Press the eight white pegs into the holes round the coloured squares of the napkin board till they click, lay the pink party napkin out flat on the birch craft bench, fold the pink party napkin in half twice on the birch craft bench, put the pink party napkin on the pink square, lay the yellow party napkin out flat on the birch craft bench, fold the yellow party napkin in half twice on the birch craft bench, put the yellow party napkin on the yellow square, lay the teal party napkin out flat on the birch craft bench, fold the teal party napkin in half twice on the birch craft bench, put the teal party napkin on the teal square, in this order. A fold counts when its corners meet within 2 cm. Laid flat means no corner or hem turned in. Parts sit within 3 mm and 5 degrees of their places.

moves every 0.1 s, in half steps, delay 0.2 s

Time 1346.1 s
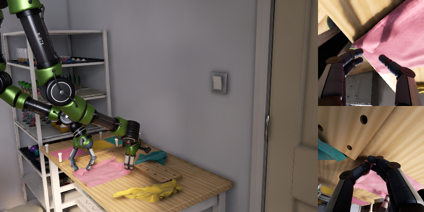C512 R464643590485596521479518404000t500496645i512500645m488502647e410542522 L409641587496596473600505504035t500527645i512474646m488474646e319544599

L500502502
L500506502
L499510504
L497512504
L499512506502500498500
L499510504
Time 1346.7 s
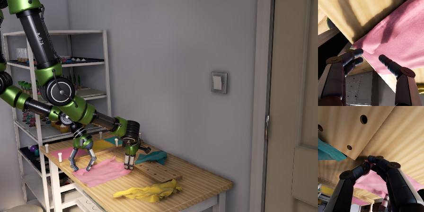C512 R464643590484596521479518404000t500496645i512500645m488502647e410542522 L409642587496596473600506504035t500527645i512474646m488474646e319544599

L499508504
hold
L498502502
hold
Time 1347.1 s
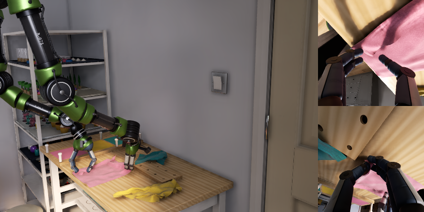C512 R464643590485596521479518404000t500496645i512500645m488502647e410542522 L409644588496596473600505504035t500527645i512474646m488474646e320544599

L498500500
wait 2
L498500498
L498502500
L498504500
hold
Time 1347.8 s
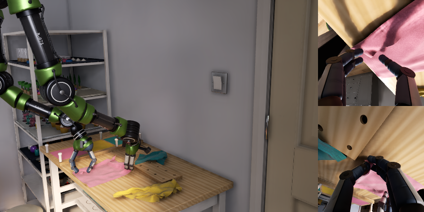C512 R464643590484596521479518404000t500496645i512500645m488502647e410542522 L409645588496596473600505504035t500527645i512474646m488474646e321544599

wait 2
Lm500501500
Lt500496500i500504500m500505500
hold
Lt500496500i500504500m500505500
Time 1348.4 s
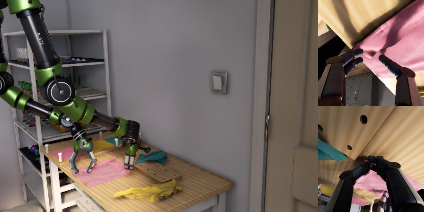C512 R464643590484596521479518404000t500496645i512500645m488502647e410542522 L409645589496596473600505504035t500527645i512474646m488475646e321544599

Lt500496500i500504500m500505500
Lt500496500i500504500m500505500
Lt500496500i500504500m500505500
Lt500496500i500504500m500505500
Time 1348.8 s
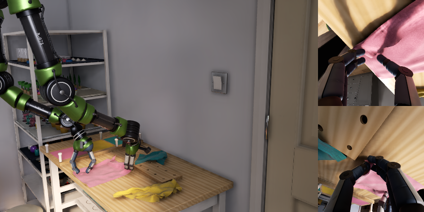C512 R464643590484596521479518404000t500496645i512500645m488502647e410542522 L409645589496596473600505504025t500522645i512479646m488481646e321544599

Lt500496500i500504500m500505500
Lt500496500i500504500m500505500
Lt500496500i500504500m500505500
Lt500496500i500504500m500505500
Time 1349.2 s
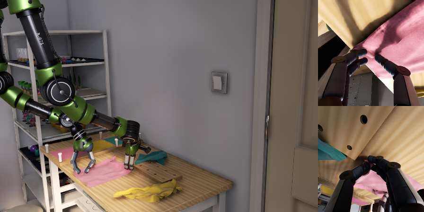C512 R464643590484596521479518404000t500496645i512500645m488502647e410542522 L409645589496596473600505504015t500517645i512483646m488486647e321544599

Lt500496500i500504500m500505500
Lt500496500i500504500m500505500
Lt500496500i500504500m500505500
Lt500496500i500505500m500505500
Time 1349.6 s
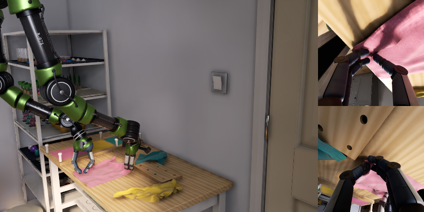C512 R464643590484596521479518404000t500496645i512500645m488502647e410542522 L409645589496596473600505504006t500513645i512488646m488492647e321544599

Lt500496500i500505500m500505500
Lt500496500i500505500m500505500
Lt500495500i500505500
Lt500495500i500505500
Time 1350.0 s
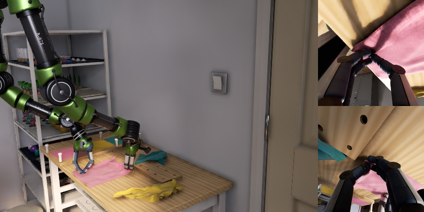C512 R464643590484596521479518404000t500496645i512500645m488502647e410542522 L409645589496596473600505504000t500508645i512493647m488497647e321544599

Lt500494500i500505500
Lt500497498i500502499m500504498
Lt500493497i500505498m500507497
Lt500490495i500507497m500509496
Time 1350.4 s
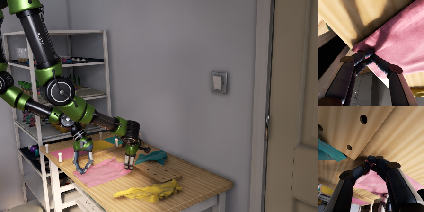C512 R463643590484596521479518404000t500496645i512500645m488502647e410542522 L409645589496596473600505504000t500506647i512496647m488497648e321544599

hold
Lt500491496
hold
L498498500
L498492502
L495486503
L493480507
L490476508i500506497
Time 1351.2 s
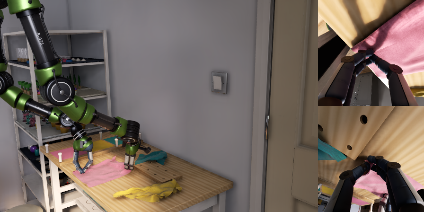C512 R464643590484596521479518404000t500496645i512500645m488502647e410542522 L409644589496596473600505504000t500504646i512497647m488498647e321544599

L488474508
L486474507
L489476506t500501500i500499500m500498499
L491480506
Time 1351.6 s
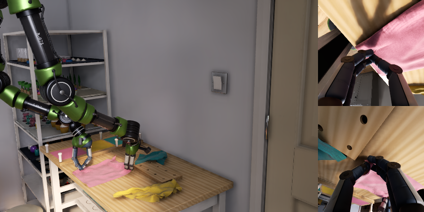C512 R464643590484596521479518404000t500496645i512500645m488502647e410542522 L407641590496596473600505504000t500504646i512497647m488498647e317544599

Li500499500
Lt500499499i500501499m500500499
Lt500497499i500502499m500502499
Lt500496498i500503499m500503499
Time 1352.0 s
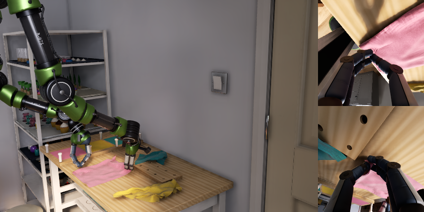C512 R463643590484596521479518404000t500496645i512500645m488502647e410542522 L406638591496596473600505504000t500506646i512496647m488496647e314543599

Lt500495498i500503499m500504499
Lt500497499m500503499
Lt500497499
Lt500498499i500502499m500502499
hold
hold
hold
Lt500497499
hold
hold
hold
Lt500498499
hold
hold
Lt500497499
hold
hold
Lt500498499
hold
hold
hold
Lt500497499
hold
hold
Lt500498499
hold
hold
hold
Lt500497499
hold
hold
Lt500498499
hold
hold
hold
hold
hold
Lt500497499
hold
hold
Lt500498499
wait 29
L498500489
L494502480t500502500i500497500m500497500
L490504467498500500500t500515501i500485501m500485501
L489508461t500522500i500481500m500482500
L489518463t500523500i500477500m500477500
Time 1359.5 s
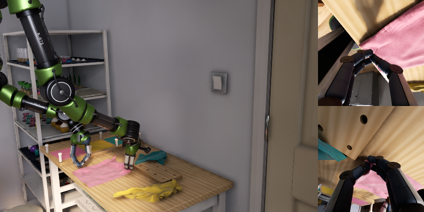C512 R464643590484596521479518404000t500496645i512500645m488502647e410542522 L406638590496596473600505504000t500505645i512496646m488496647e314543599

L492526470
L496530481
L500526492
L500518498
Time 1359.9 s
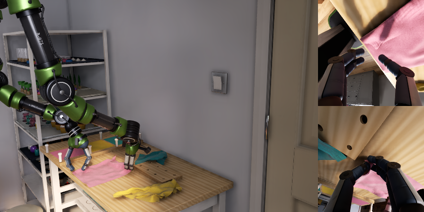C512 R463643590485596521479518404000t500496645i512500645m488502647e410542522 L405640584496596473600505504037t500528646i512474647m488475647e314543600

L498508500500498500500
hold
hold
hold
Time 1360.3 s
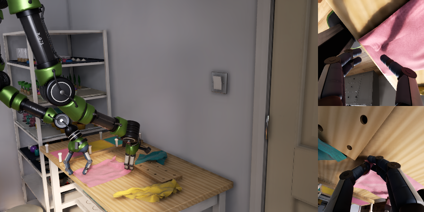C512 R464643590484596521479518404000t500496645i512500645m488502647e410542522 L405644583496596473600505504043t500531646i512470647m488470647e316543600

hold
L502500500
L505500503
L509500504
L511500506
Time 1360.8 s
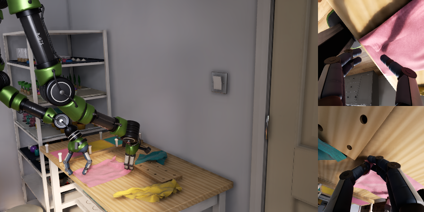C512 R463643590484596521479518404000t500496645i512500645m488502647e410542522 L405644583496596473600505504043t500531646i512470647m488470647e316543600

L513500509
L513500509
L513502509
L511502508
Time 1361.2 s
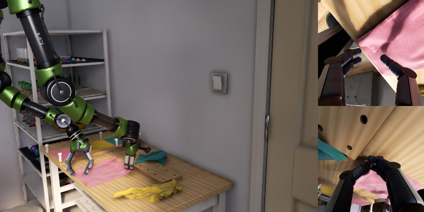C512 R464643590484596521479518404000t500496645i512500645m488502647e410542522 L407644584496596473600505504043t500531646i512470647m488470647e318544600

L511502508
L511502506
L511502506
L511500506
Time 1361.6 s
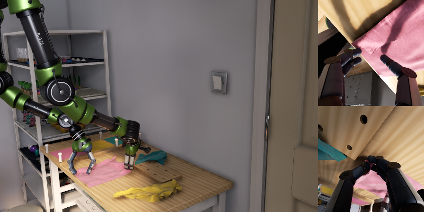C512 R464643590485596521479518404000t500496645i512500645m488502647e410542522 L409645586496596472600505504043t500531646i512470647m488470647e320544600

L511500506
L511500506
L511500506
L509500504
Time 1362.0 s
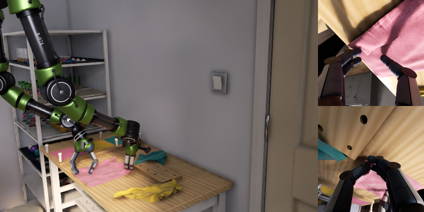C512 R464643590484596521479518404000t500496645i512500645m488502647e410542522 L411645587496596473600505504043t500531646i512470647m488470647e323544599

hold
hold
hold
hold
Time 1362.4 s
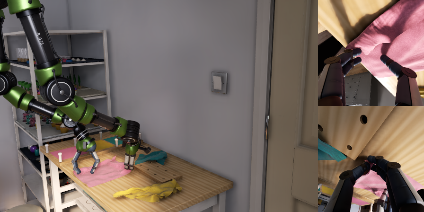C512 R464643590484596521479518404000t500496645i512500645m488502647e410542522 L413645588496596473600505504043t500531646i512470647m488470647e325544600

L494498501t500495500i500505500m500506500
L489498502
Lt500495500i500505500
L494500501t500497499m500503499
Lt500488496i500509497m500510497
Lt500496499i500503499m500504499
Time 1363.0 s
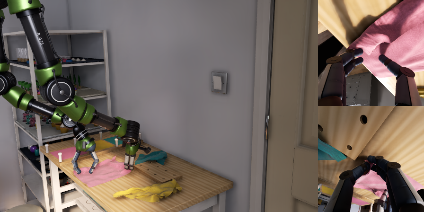C512 R464643590484596521479518404000t500496645i512500645m488502647e410542522 L412645588496596473600505504034t500526646i512474647m488475647e324544599

Lt500490497i500508498m500508498
Lt500505502i500497501m500496501
hold
Li500496502
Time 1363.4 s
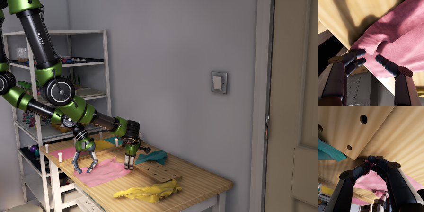C512 R464643590484596521479518404000t500496645i512500645m488502647e410542522 L412645588496596473600505504021t500519643i512480645m488482645e323544599

Li500498501m500497501
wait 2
L494498501t500496500i500505500m500504500
L489498502
L487498502t500496500m500505500
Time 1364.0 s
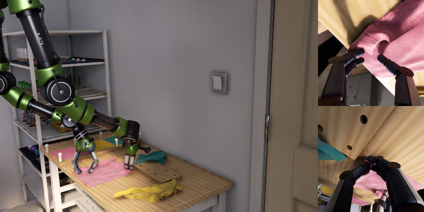C512 R464643590484596521479518404000t500496645i512500645m488502647e410542522 L412645588496596473600505504029t500524645i512477646m488477646e323544599

Lt500496500i500504500m500504500
Lt500493497i500506498m500506498
Lt500498500i500502500m500502500
Lt500492497i500507498m500507498
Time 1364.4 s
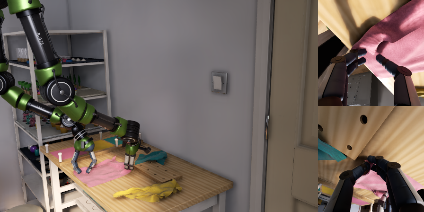C512 R464643590484596521479518404000t500496645i512500645m488502647e410542522 L410645589496596473600505504020t500519645i512482646m488482646e322544599

Lt500502502i500499501m500499501
Lt500494499i500505499m500505499
Lt500504502i500497501m500497501
L498494498
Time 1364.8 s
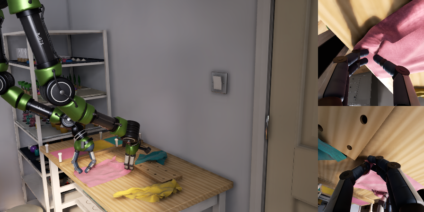C512 R464643590484596521479518404000t500496645i512500645m488502647e410542522 L410645589496596473600505504010t500514644i512487646m488486646e322544599

L500484498
L503474496500504500500
L503468495502508498500
L503472495505516497500
L503482496507524495500
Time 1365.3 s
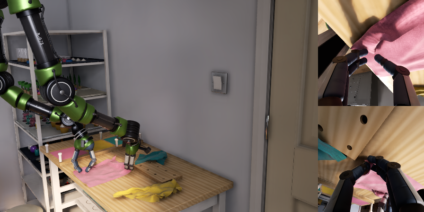C512 R464643590484596521479518404000t500496645i512500645m488502647e410542522 L410643588496596473600505504015t500517645i512485646m488484646e321544599

L502490498507528495500
L500496498507532495500
L500496498507532493500
L500496498509532494500
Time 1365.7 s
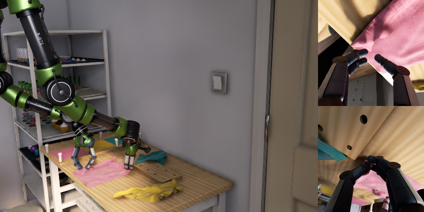C512 R463643590484596521479518404000t500496645i512500645m488502647e410542522 L411640588495597477600503492015t500517645i512485646m488484646e320544599

L500496498509532494500
L500496498509534494500
L499498496509534494500
L499498496509534494500
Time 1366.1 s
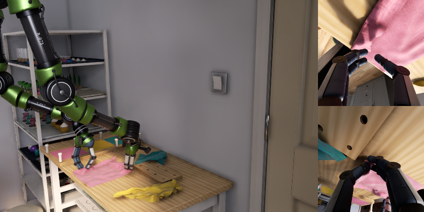C512 R464643590484596521479518404000t500496645i512500645m488502647e410542522 L411639588495598483597501474015t500517645i512485646m488484646e321544599

L498498498509532494500
L500498498509532494500
L500498498507532493500
L498498498507534493500
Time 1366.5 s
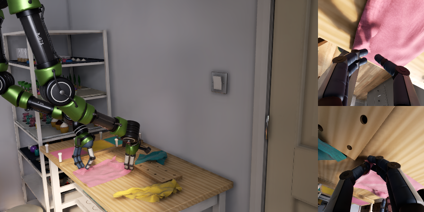C512 R464643590484596521479518404000t500496645i512500645m488502647e410542522 L411639588495599489590499456015t500517645i512485646m488484646e322544599

L498500498509534494500
L498500498509534494500
L498506498509530496500
L498516498507522495500
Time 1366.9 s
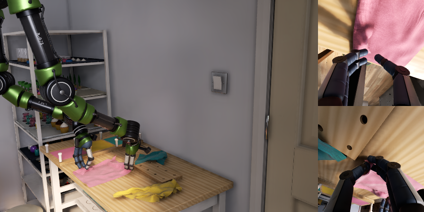C512 R464643590484596521479518404000t500496645i512500645m488502647e410542522 L412639588497600495579499439015t500517645i512485646m488484646e322544600

L500524500503514496500
L500528500
L500522502
hold
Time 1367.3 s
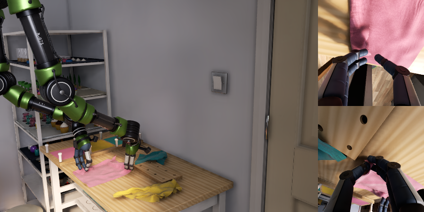C512 R464643590485596521479518404000t500496645i512500645m488502647e410542522 L412641587500600499570500428015t500517645i512485646m488484646e324544600

hold
hold
L498500500
hold
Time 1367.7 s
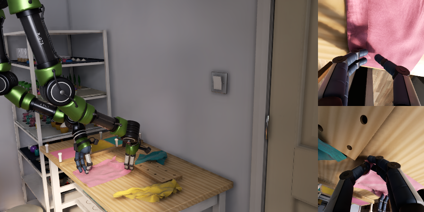C512 R464643590485596521479518404000t500496645i512500645m488502647e410542522 L412644588500600499569499427015t500517645i512485646m488484646e326544600

hold
L498502498
L498504498
L498504498
L498504500
L500504500
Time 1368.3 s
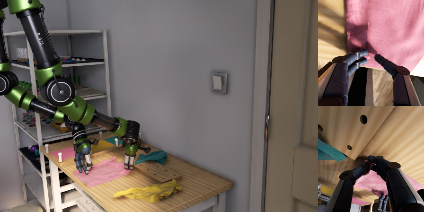C512 R464643590484596521479518404000t500496645i512500645m488502647e410542522 L412645588500600499569499427015t500517645i512485646m488484646e326544600

L500504500
L500504500
L498506500
hold
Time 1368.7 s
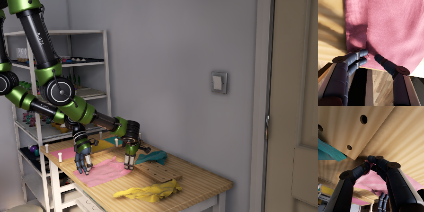C512 R464643590485596521479518404000t500496645i512500645m488502647e410542522 L412646588500600499569499427015t500517645i512485646m488484646e326544600

L498500500
hold
Li500499501m500500501
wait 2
Lm500499501
Lt500501500i500498500
L493500503t500509500i500489500m500489500
L490502508t500510500i500486500m500486500
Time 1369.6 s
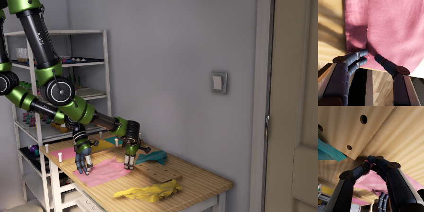C512 R464643590485596521479518404000t500496645i512500645m488502647e410542522 L412646588500600499569499427015t500517645i512484647m488484647e327544600

L488504510i500486500m500485500
L488502510i500489500m500488500
hold
hold
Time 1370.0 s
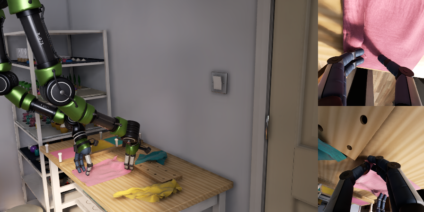C512 R464643590484596521479518404000t500496645i512500645m488502647e410542522 L411646589500600499569499428034t500526645i512474646m488475646e326544600

L496502501t500495499i500503500m500503500
Lt500486496i500511498m500512498
Lt500501500i500503500m500503500
Lt500498500i500502500m500502500
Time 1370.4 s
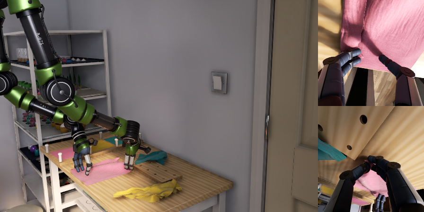C512 R463643590484596521479518404000t500496645i512500645m488502647e410542522 L410646589500600499569500427040t500526645i512469646m488469646e325544600

Lt500508502i500499502m500498502
Lt500505501i500499502
Lm500498502
L496502501t500507500i500494501m500493501
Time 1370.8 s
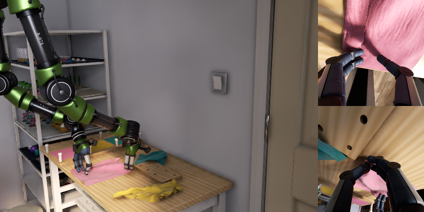C512 R464643590485596521479518404000t500496645i512500645m488502647e410542522 L410646589500600499569500427030t500522645i512475645m488475646e325544600

L493504507t500511500i500486501m500486501
L488504510i500484500m500484500
L486504511i500485500m500485500
L486504507i500489500m500488500
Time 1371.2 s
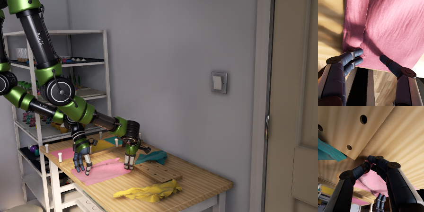C512 R464643590485596521479518404000t500496645i512500645m488502647e410542523 L410646590500600499569500427042t500531645i512472647m488472647e325544600

Li500492500
L493502503i500495500m500495500
Lm500497500
Li500499500m500499500
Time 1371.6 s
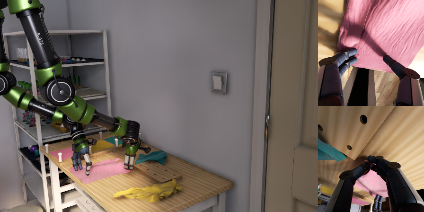C512 R463643590484596521479518404000t500496645i512500645m488502647e410542522 L409646591500600500569500428060t500537645i512460646m488459646e324544599

L496502499i500501501m500501500
Li500502501m500502501
Li500503501m500502501
Li500503501m500503501
Li500504500m500504500
Li500504500m500504500
Li500505500m500504500
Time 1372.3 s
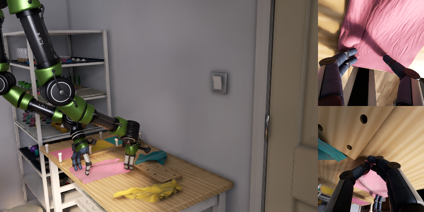C512 R463643590484596521479518404000t500496645i512500645m488502647e410542523 L409646591500600500569500427059t500537645i512461647m488461647e324544599

hold
Li500504500m500503500
Lm500503500
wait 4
Lm500501500
hold
hold
Lm500500501
L498498500500500500500i500501500
L498494498
L500490498i500500501m500499500
L505484495i500499500
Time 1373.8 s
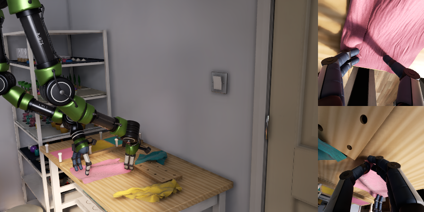C512 R463643590484596521479518404000t500496645i512500645m488502647e410542522 L409646591500600500569500428055t500537645i512465647m488465647e324544599

L514478493
L522480492
L528488491i500499500
L532498494
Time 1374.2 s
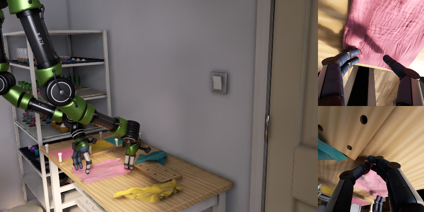C512 R464643590484596521479518404000t500496645i512500645m488502647e410542522 L409644591500600500569500428055t500537645i512465647m488464647e323544599

L531508498
L525514499500500498500
L514516501
L506512499
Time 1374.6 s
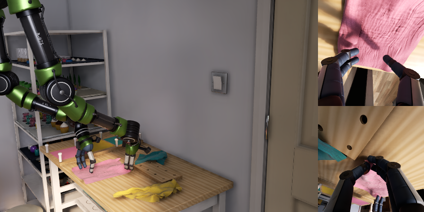C512 R464643590484596521479518404000t500496645i512500645m488502647e410542522 L415643590500600500569500427055t500537645i512464647m488464647e328544600

L500508500
hold
hold
hold
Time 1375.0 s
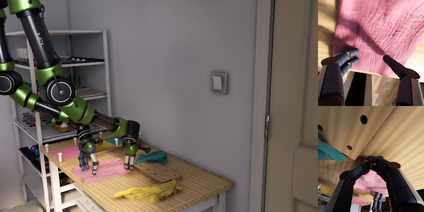C512 R464643590484596521479518404000t500496645i512500645m488502647e410542522 L417645590500600500569500427055t500537645i512464647m488464647e331544600

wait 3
Lt500498500i500502500m500502500
Lt500495500i500505500m500505500
hold
Lt500495500i500505500m500506500
Lt500499500i500501500m500502500
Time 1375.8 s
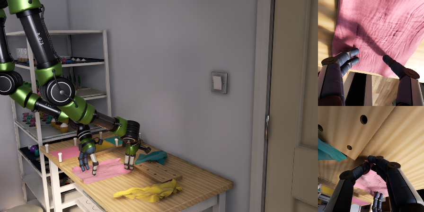C512 R464643590484596521479518404000t500496645i512500645m488502647e410542522 L417645590500600500569500427053t500535645i512466647m488466647e331544600

Lt500489498i500509498m500509498
Lt500499500i500501500m500502500
Lt500489497i500509498m500510498
Lt500503501i500499501m500498501
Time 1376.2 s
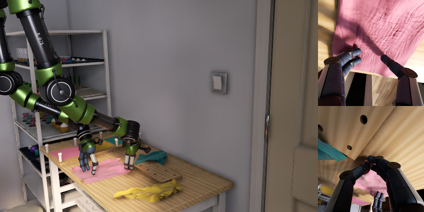C512 R464643590484596521479518404000t500496645i512500645m488502647e410542522 L417645590500600500569500427043t500530645i512470647m488471647e331544600

Lm500498500
Lt500505502
hold
Li500499500
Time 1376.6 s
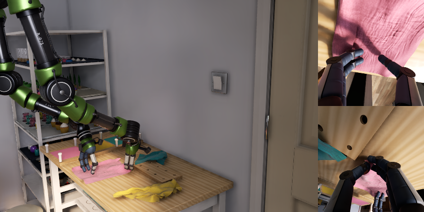C512 R464643590484596521479518404000t500496645i512500645m488502647e410542522 L417645590500600500569500427036t500527645i512474646m488474646e331544600

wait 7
L498502498
hold
L500504498
hold
